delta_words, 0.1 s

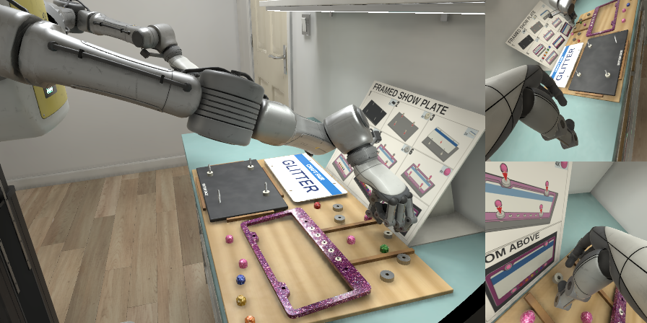R 281 463 690, 1 100 -1, 53 -1 -85, 14, tips 16 29 122, 18 73 123, 7 47 80, -11 44 71. L -196 289 1235, 0 100 0, -84 0 54, 14, tips 16 -29 122, 18 -72 123, 7 -47 80, -11 -43 72. Base. Camera 500, -3 39 92, 100 7 0

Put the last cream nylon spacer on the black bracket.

R right 1 down 11 close 1t500500500m500500500r500500500 L right 0 open 1t500500500i500500500m500500501r500500500
